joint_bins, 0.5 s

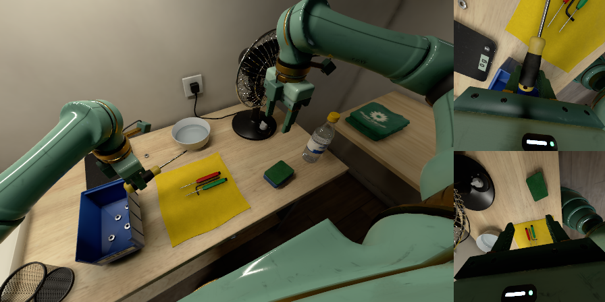R joints 91 67 -75 120 139 -126 7, 390 -311 251, 0 0 -100, -100 0 0, 65. L joints 64 21 -62 100 118 -140 53, 442 84 136, 0 0 -100, -93 -36 0, 33. Torso joints 403. Base. Head -25 50. Camera 115 -33 556, 58 -27 -77, -42 -91 0

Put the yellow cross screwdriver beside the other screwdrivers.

129 128 128 128 130 127 129 150 106 85 123 97 77 142 61 0 126 128 128 128 128 128
